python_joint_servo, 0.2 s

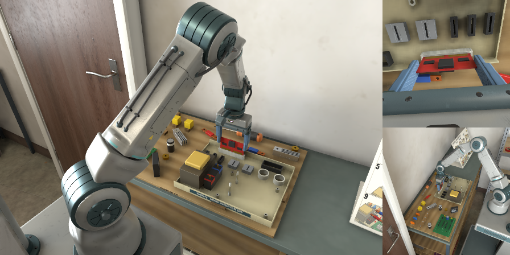R joints 25 41 26 102 -26 42 12, 578 -51 71, 1 0 -100, -6 100 0, 89. Torso joints 555. Base. Camera -158 -390 702, 67 47 -57, 56 -83 -2
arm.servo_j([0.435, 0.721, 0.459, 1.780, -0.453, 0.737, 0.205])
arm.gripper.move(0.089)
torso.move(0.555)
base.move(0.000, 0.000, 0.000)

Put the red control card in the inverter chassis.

arm.servo_j([0.427, 0.735, 0.450, 1.780, -0.459, 0.722, 0.212])
arm.gripper.move(0.079)
